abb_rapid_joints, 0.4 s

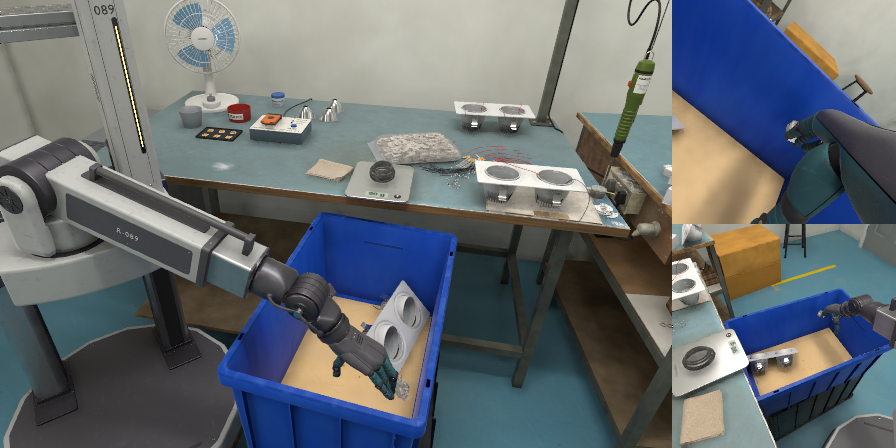R joints -40 73 59 2 -36 -3, 517 419 611, 0 0 -100, 74 67 0, 93, tips 15 -10 122, 22 102 119, 3 105 123, -13 105 120, -28 102 98. Torso joints 470. Camera 1016 22 1387, -71 46 -54, 54 84 1
MoveAbsJ [-40.1,72.9,59.4,2.0,-35.9,-3.1], vmax, fine, tool0;
g_MoveTo 93.1;
Set_thumb [14.7,-9.9,122.2];
Set_index [22.0,102.4,119.4];
Set_middle [3.4,104.9,122.9];
Set_ring [-12.8,105.4,119.7];
Set_little [-28.2,101.6,98.3];
Set_torso [470.0];

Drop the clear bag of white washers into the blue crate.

MoveAbsJ [-40.2,73.7,83.0,1.6,-36.5,-3.4], vmax, fine, tool0;
Set_index [10.1,88.7,121.3];
Set_middle [17.0,114.3,119.0];
Set_ring [-12.8,105.5,119.8];
Set_little [-28.1,100.9,98.6];
